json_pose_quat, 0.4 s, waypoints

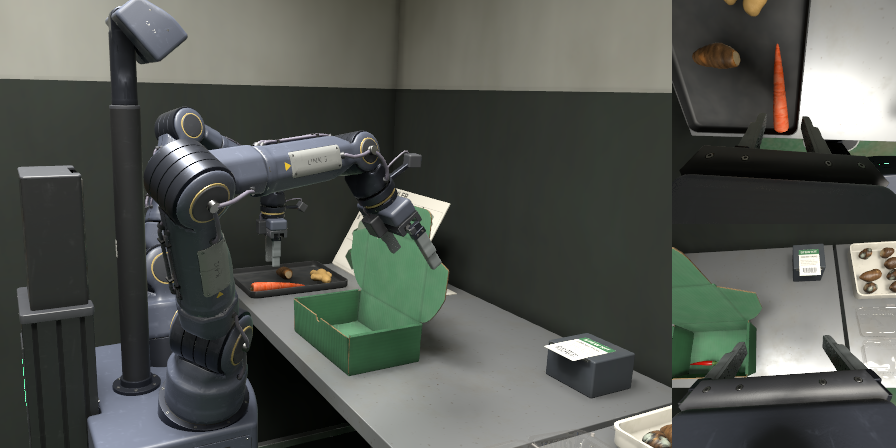R 410 -273 279, 59 2 -81, 3 -100 0, 110. L 415 402 98, 0 0 -100, -8 -100 0, 50. Base. Camera -229 -1182 559, 46 86 -20, 89 -46 2
{"right": {"position": [0.410, -0.273, 0.279], "rotation": [0.004, -0.951, -0.014, -0.309], "gripper": 0.110}, "left": {"position": [0.415, 0.402, 0.098], "rotation": [0.000, -0.999, 0.041, 0.002], "gripper": 0.050}, "base": [0.000, 0.000, 0.000]}

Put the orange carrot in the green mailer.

{"right": {"position": [0.410, -0.272, 0.279]}, "left": {"position": [0.419, 0.409, 0.019], "rotation": [0.000, -1.000, -0.020, -0.002], "gripper": 0.057}}
